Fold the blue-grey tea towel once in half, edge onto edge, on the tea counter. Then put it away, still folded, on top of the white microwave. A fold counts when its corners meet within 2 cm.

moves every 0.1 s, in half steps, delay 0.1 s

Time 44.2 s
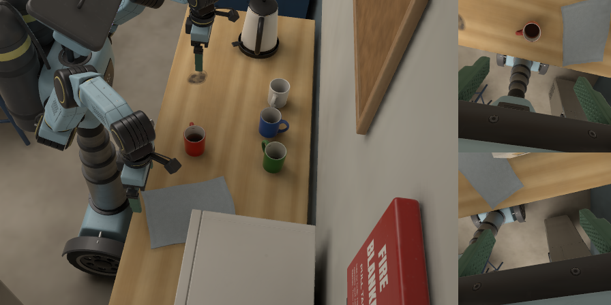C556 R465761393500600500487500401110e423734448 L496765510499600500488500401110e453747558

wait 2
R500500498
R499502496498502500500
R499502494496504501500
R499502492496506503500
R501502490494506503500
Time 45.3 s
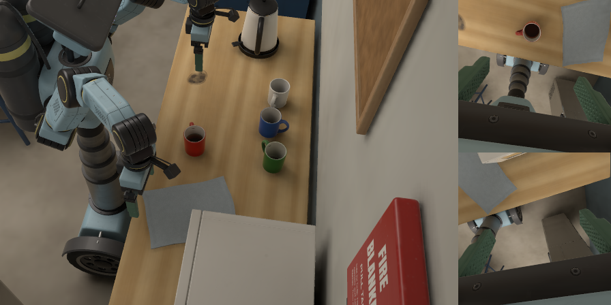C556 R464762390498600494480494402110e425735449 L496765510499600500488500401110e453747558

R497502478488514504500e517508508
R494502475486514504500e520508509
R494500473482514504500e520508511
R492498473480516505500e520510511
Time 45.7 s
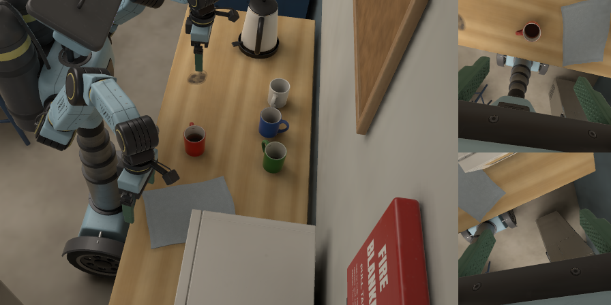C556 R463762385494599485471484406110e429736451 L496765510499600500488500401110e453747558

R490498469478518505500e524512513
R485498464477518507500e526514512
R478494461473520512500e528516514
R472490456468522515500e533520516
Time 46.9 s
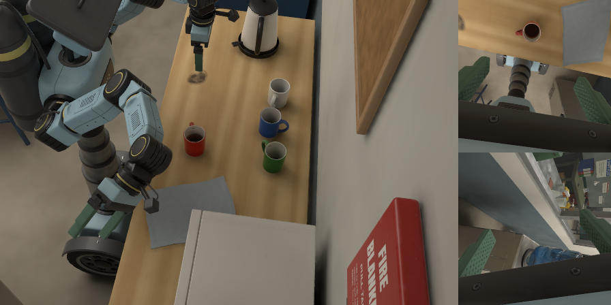C556 R438750357438543434473410466110e450752460 L496765510499600500488500401110e453747558

R466448487474500560500e532540514
R478450489480498561500e530542512
R491456491487494564500e528542510
R503464492493492566500e528544512
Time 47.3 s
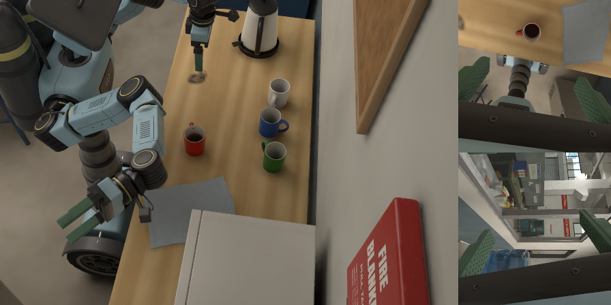C556 R430739354428499430516403484110e457761463 L496765510499600500488500401110e453747558

R515474490501490566500e526544511
R527486488510488569500e524546511
R532504483520488570500e521546509
R533522477530488567500e517538508
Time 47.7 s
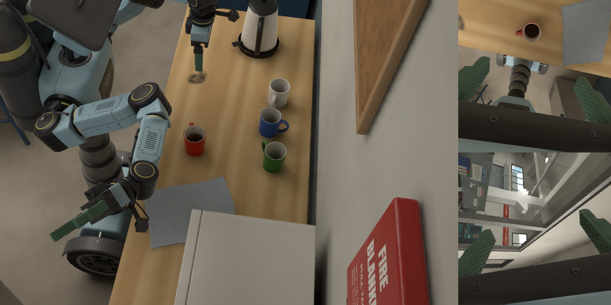C556 R433733352444466425563424487110e462770465 L496765510499600500488500401110e452747558

R533538473539490565500
R532552471545490564500
R532564469549488562500
R532574469553486561500
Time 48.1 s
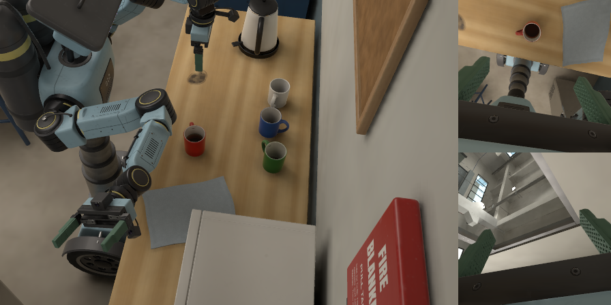C556 R440740346469467411593469479110e465778467 L496765510499600500488500401110e453747558

R533578473557482561500
R536580481557476561500e495486497
R539580490553470561500e493482495
R544578500551462563500e491478493
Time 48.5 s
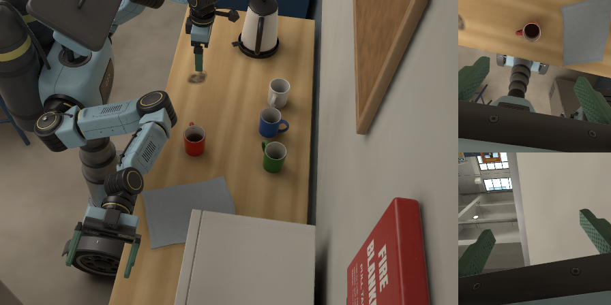C556 R448757340491498400597523490110e466778466 L496765510499600500488500401110e453747558

R548576509549454562500e490476489
R550572523545448560500e488472490
R549568535540440557500e486470490
R549562548538432551500e486472486
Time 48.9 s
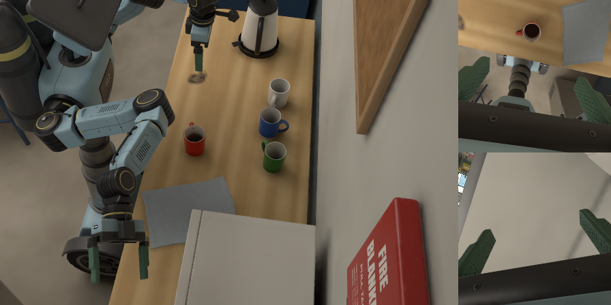C556 R458774343515536408571561535110e464773464 L496765510499600500488500401110e453747558

R549554560532426544500e486472484
R554542567527420535500e487476482
R567524571519414518500e486478476
R588498566507410493500e485480468
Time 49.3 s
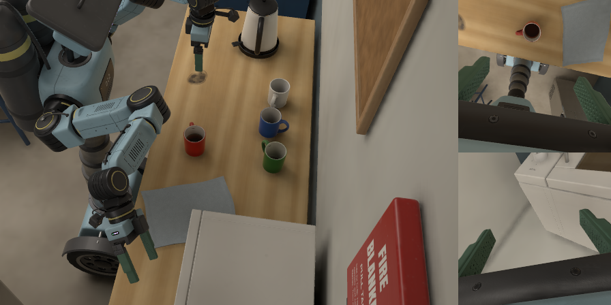C556 R469786355542565437517563576110e461768461 L496765510499600500488500401110e453747558

R600468549496420468500e488490461
R592446523491442451500e492498459
R576434505490460443500e494504460
R560426498488472441500e497508464
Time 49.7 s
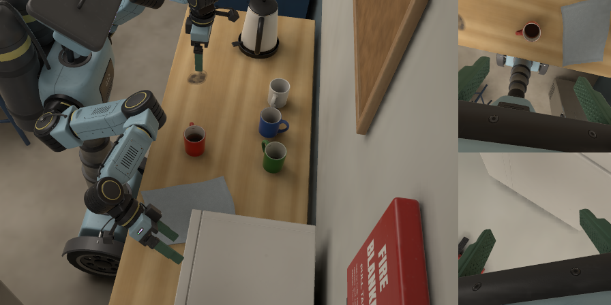C556 R488781366580553471483565574110e459766454 L496765510499600500488500401110e452747558

R546420494488478441500e498510468
R531416492489482439500e497510466
R515416492489484439500e497512466
R499414492485486439500e495512466
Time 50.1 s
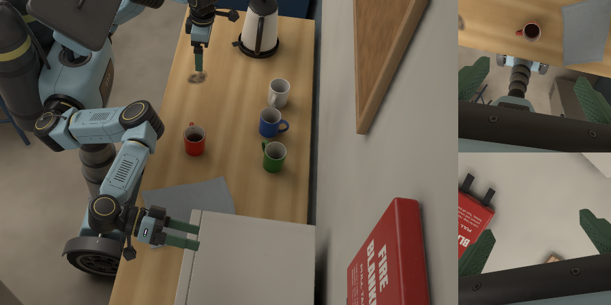C556 R499764365598512485501575566110e458768446 L496765510499600500488500401110e453747558

R484408490482488442500e493512463
R470404490476488445500e492516457
R456400490468488448500e487518447
R447396493457490456500e479520436
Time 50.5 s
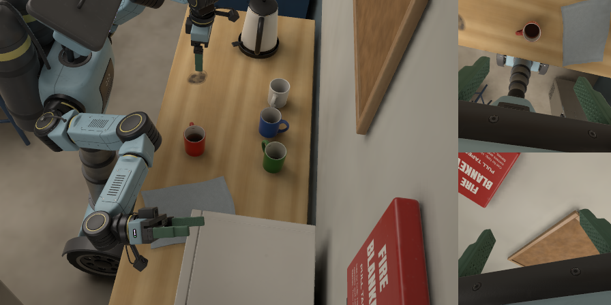C556 R496745364595469498527579556110e457770438 L496765510499600500488500401110e453747558

R450400503445492469500e469522426
R463420511443492486500e461522423
R480446515452492501500e458520429
R490468514463492509500e457516437
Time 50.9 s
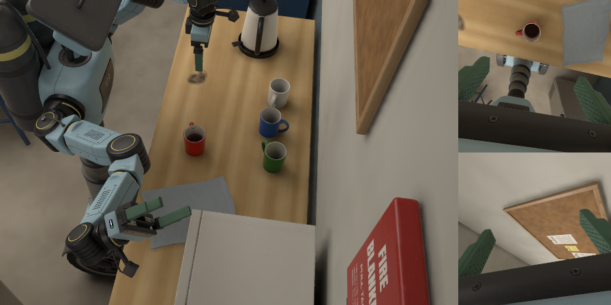C556 R487726364586452518542586530110e450774423 L496765510499600500488500401110e453747558

R490476512475492512500e456514446
R481478511490490514500e457512452
R471474512502486512500e458508459
R464470515512484510500e461504465
